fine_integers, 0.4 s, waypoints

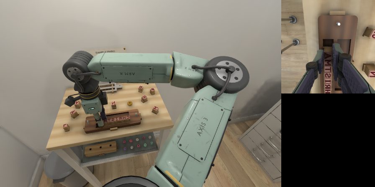R 563 87 52, 0 0 -100, 100 1 0, 15. Base. Camera 237 -16 479, 72 -14 -68, -19 -98 0
56274,8688,5153,-22090,-22324,25,1542,0,0,0

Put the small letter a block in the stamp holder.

56274,8675,5154,-22092,-22327,32,3042,-5,-22,1
